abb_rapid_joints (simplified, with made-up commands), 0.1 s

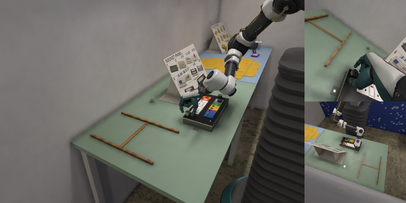R joints -37 36 113 -11 -82 114, 202 -479 68, 8 -5 -100, 2 -100 5, 23, tips 15 20 124, 15 73 125, 7 43 74, -10 40 66, -21 39 59. Torso joints 454. Base. Camera 963 -96 599, -69 -54 -48, -60 80 -4
MoveAbsJ [-37.2,35.7,113.5,-11.1,-81.6,113.7], v10, fine, tool0;
g_MoveTo 22.8;
Set_thumb [15.1,20.3,124.3];
Set_index [15.3,73.0,125.4];
Set_middle [6.6,43.2,73.7];
Set_ring [-9.8,40.3,65.9];
Set_little [-21.3,39.5,59.2];
Set_torso [453.6];
Set_base [0.0,0.0,0.0];

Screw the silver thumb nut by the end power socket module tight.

MoveAbsJ [-40.2,39.3,114.7,-8.7,-78.1,111.3], v150, fine, tool0;
g_MoveTo 23.1;
Set_thumb [15.2,19.7,124.3];
Set_index [15.4,73.7,125.3];
Set_middle [6.6,44.0,73.3];
Set_ring [-9.9,40.4,65.3];
Set_little [-21.2,39.4,58.8];
